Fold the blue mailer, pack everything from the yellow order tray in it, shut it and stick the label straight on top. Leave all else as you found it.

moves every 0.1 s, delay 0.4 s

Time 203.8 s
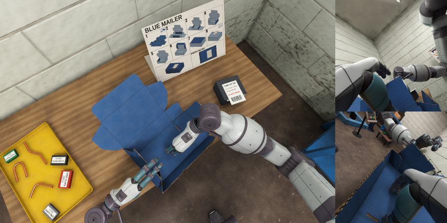C571 R513739291484598514425497434070t521513654i530603655m506603654e635724265 L485709257565545561467589470118t522509653i530371654m506370655e456721111

hold
hold
hold
hold
hold
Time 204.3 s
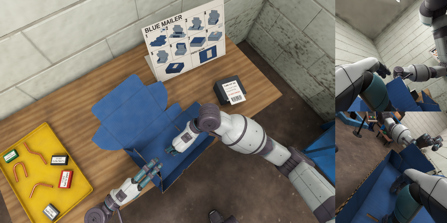C571 R513739291485598514425498434070t521513653i530604654m506603654e635724265 L485709257565545561467589470117t522508652i530371654m506370655e456721111

Ri500499501
hold
hold
hold
Rt506502501
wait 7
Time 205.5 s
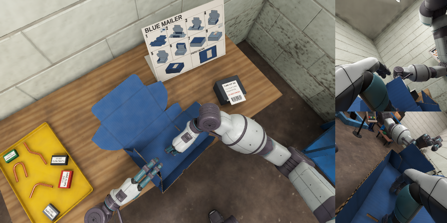C571 R513739291484598514425498434070t521513653i530603655m506603654e635724265 L485709257565545561467589470117t522508652i530371654m506370655e456721111

hold
Ri500500499
hold
hold
hold
Rt505502500
Ri500499501
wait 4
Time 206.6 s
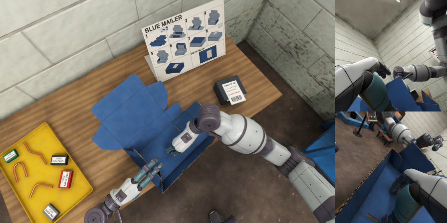C571 R513739291485598515425498434070t521513653i530604654m506603654e635724265 L485709257565545561467590470117t522508652i530371654m506370655e456721111

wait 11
Rt505502501
hold
hold
hold
hold
hold
Ri500499500
hold
hold
Rt504502500
hold
hold
hold
hold
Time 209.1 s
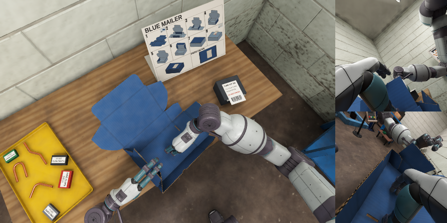C571 R513739291485598514425498434070t521513653i530603655m506603654e635724265 L485709257565545561467590470117t522508652i530371654m506370655e456721111

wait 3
L493500495501500499500
L486499489
Ri501499500 L482499485501500498500
L481498484e498494486
L480497483
L479495483t500499500
L478495482t499504500
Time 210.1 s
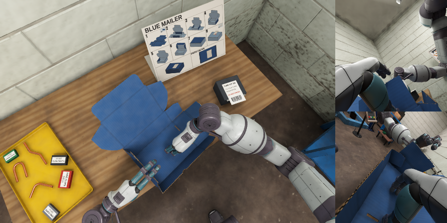C571 R513739291484598514425498434070t521513653i530603655m506603654e635724265 L481708254565544562468590470117t522508652i530371654m506370655e457720107

L477495482t499506500e492487485
Rt504501500i500499500 L477495482499500501500
R500508500 L477493482
R500500500e499503497 L477492482499501501500e502498493
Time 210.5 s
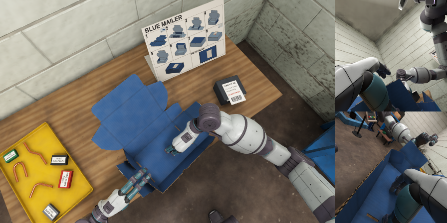C571 R513739291485598514425498434070t521513653i530603655m506603654e635724265 L473707247566543562469590471117t522508652i530371654m506370655e456717103

R500490500t504502500i500498500 L476491483498501501500e503500495
R500482500497502502500i500499500 L475491482498500501500
R501480499495505502500t498501500i500499500m500498500 L475490482498499502500
R502485498493509503500t497500500 L482483487498497502500
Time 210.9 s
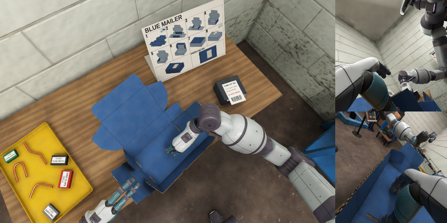C571 R513739291484598514425498434070t521513653i530603654m506603654e635724265 L463704239565544562468590470119t521514652i530371654m506370655e453712096

R503487498491511504500t497501500i500498500 L490474495497494503500e490481484
R504487498489512504500t498502500 L495470500496491504500
R503487498489513504500t499507500i500496500m500499500 L496470501497491503500
R503488497489513504500t500501500i500499500m500499500 L497481500498494501500
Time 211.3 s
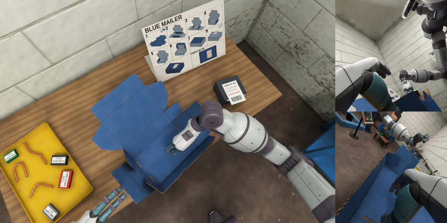C571 R514733291483598511423494437068t525514653i530602654m506603654e634724265 L453700231564546561466589468119t521514652i530371654m506370655e452710093

R503488497490512504500t500505500i500496500m500497500 L499494500
R503489497490512504500t500499500i500499500m500499500
R503489497490513504500e502510481 L500501501501500500500
R503488497489513504500t500504500i500497500m500498500
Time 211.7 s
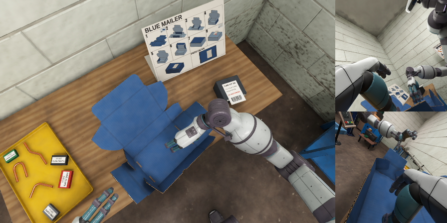C571 R515726290478598499414481454064t521516653i530600654m506601654e636727260 L449688230555553565466585460119t521514652i530371654m506370655e448701086

R503488497489512504500t500501500i500499500m500499500
R503488496490512504500
R504490496490513503500t500505500i500496500m500498500
R505494494491513502500t500501500i500499500m500499500 L500500500
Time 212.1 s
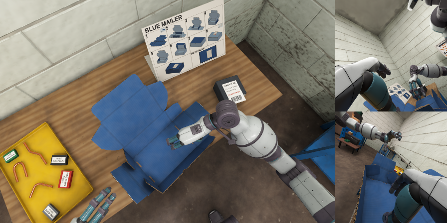C571 R516721288471595489408469475060t521518653i530597655m506600654e638731253 L448686230553553566467585459119t521514652i530371654m506370655e448701085

R505499492491514501500t500499500 Le498496498
R506501490491514501500t500503500i500497500m500498500
R507501490492514501500t500501500i500499500e503511467
R507502491492514501500t499500500m500499500
